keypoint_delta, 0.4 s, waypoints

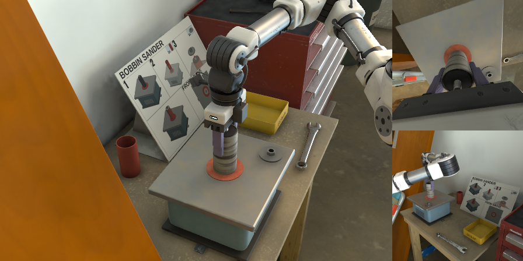R 48 649 794, 0 100 0, 48 0 87, 55. Base. Camera 877, -2 61 79, 100 3 0

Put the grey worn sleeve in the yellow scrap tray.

R500492500502501504498501496 B500500500
